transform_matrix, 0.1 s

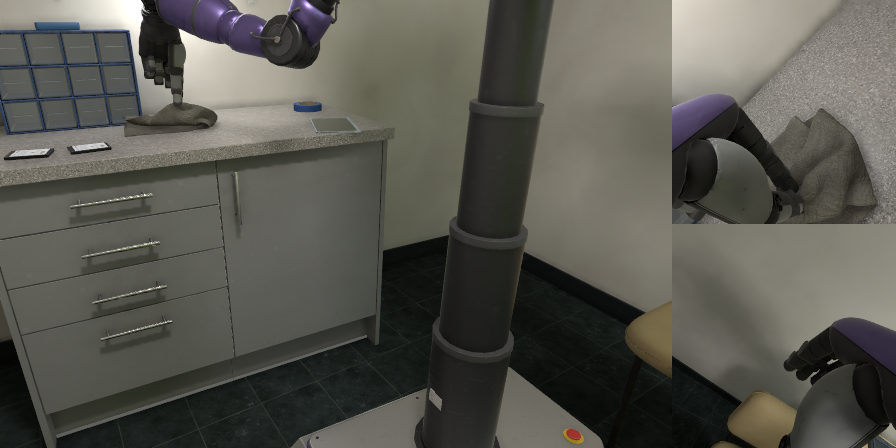R 660 79 1328, 0 0 -100, 100 0 0, 168, tips 26 -18 216, 37 182 218, 7 183 219, -22 184 213, -49 181 180. L -393 989 1006, -5 -18 -98, -17 -97 18, 0, tips 26 -65 219, 29 -90 220, 11 -79 110, -17 -75 98, -38 -73 89. Camera -663 -636 1231, 43 82 -39, 89 -46 0
right matrix: 0.001 1.000 -0.002 0.660 1.000 -0.001 0.000 0.079 0.000 -0.002 -1.000 1.328; gripper: 0.168; thumb: 0.026 -0.018 0.216; index: 0.037 0.182 0.218; middle: 0.007 0.183 0.219; ring: -0.022 0.184 0.213; little: -0.049 0.181 0.180
left matrix: 0.985 -0.166 -0.046 -0.393 -0.172 -0.969 -0.175 0.989 -0.016 0.181 -0.983 1.006; gripper: 0.000; thumb: 0.026 -0.065 0.219; index: 0.029 -0.090 0.220; middle: 0.011 -0.079 0.110; ring: -0.017 -0.075 0.098; little: -0.038 -0.073 0.089

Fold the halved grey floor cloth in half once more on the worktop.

right matrix: 0.001 1.000 0.001 0.660 1.000 -0.001 0.001 0.078 0.001 0.001 -1.000 1.328
left matrix: 0.987 -0.160 -0.025 -0.405 -0.162 -0.978 -0.128 0.977 -0.004 0.130 -0.992 1.014; thumb: 0.030 -0.104 0.204; index: 0.036 -0.053 0.204; ring: -0.018 -0.076 0.097
